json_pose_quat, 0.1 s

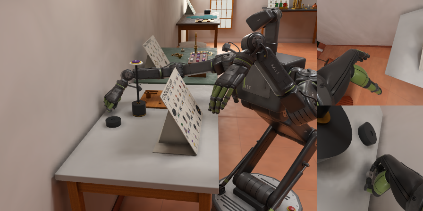R 614 -572 12, 22 -32 -92, 84 55 0, 9, tips 17 29 107, 18 63 108, 6 44 68, -10 42 60, -21 40 55. L 549 215 296, 0 0 -100, -100 0 0, 96, tips 15 12 123, 21 -106 124, 4 -106 125, -13 -107 122, -28 -104 102. Base. Camera 1267 873 708, -51 -76 -40, -82 57 -3
{"right": {"position": [0.614, -0.572, 0.012], "rotation": [0.175, 0.467, 0.862, -0.093], "gripper": 0.009, "thumb": [0.017, 0.029, 0.107], "index": [0.018, 0.063, 0.108], "middle": [0.006, 0.044, 0.068], "ring": [-0.010, 0.042, 0.060], "little": [-0.021, 0.040, 0.055]}, "left": {"position": [0.549, 0.215, 0.296], "rotation": [0.000, 0.707, -0.707, -0.001], "gripper": 0.096, "thumb": [0.015, 0.012, 0.123], "index": [0.021, -0.106, 0.124], "middle": [0.004, -0.106, 0.125], "ring": [-0.013, -0.107, 0.122], "little": [-0.028, -0.104, 0.102]}, "base": [0.000, 0.000, 0.000]}

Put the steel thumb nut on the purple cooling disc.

{"right": {"position": [0.612, -0.572, 0.015], "gripper": 0.007, "thumb": [0.018, 0.030, 0.106], "index": [0.018, 0.060, 0.107], "middle": [0.006, 0.044, 0.067]}}
